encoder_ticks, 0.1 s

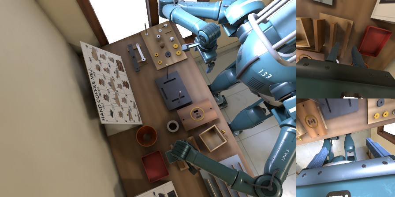R joints 82 38 -54 140 -69 115 -75, 251 -142 251, 0 0 -100, 0 -100 0, 110. L joints 91 39 -96 90 -89 85 -40, 506 192 121, 0 0 -100, 100 -1 0, 35. Torso joints 377. Base. Camera 576 260 1241, -3 -31 -95, -93 37 -9
2981,2480,1439,3646,1267,3351,1196,110,3087,2497,957,3077,1035,3017,1597,35,377,0,0,2048

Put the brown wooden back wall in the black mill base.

2981,2480,1439,3646,1267,3351,1196,110,3082,2497,955,3076,1031,3011,1601,36,377,0,0,2048
